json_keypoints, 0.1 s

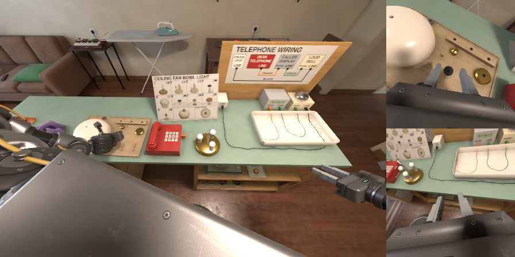R 451 -351 230, 59 50 -64, 64 -77 0, 35. L 354 612 74, 57 49 -66, 65 -76 -1, 45. Base. Head 22 53. Camera 119 28 703, 56 23 -80, 37 -93 0
{"right": {"points": [379.7, -410.3, 306.2, 433.0, -329.8, 229.9, 468.0, -371.6, 229.7]}, "left": {"points": [286.0, 552.2, 152.7, 375.5, 587.0, 73.8, 333.5, 636.0, 74.2]}, "base": [0.0, 0.0, 0.000], "head": [0.381, 0.921]}

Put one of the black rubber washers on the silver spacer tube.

{"right": {"points": [379.7, -410.5, 306.2, 433.0, -329.9, 229.9, 468.0, -371.8, 229.7]}, "left": {"points": [289.7, 554.9, 142.5, 379.2, 589.7, 63.7, 337.2, 638.7, 64.1]}}
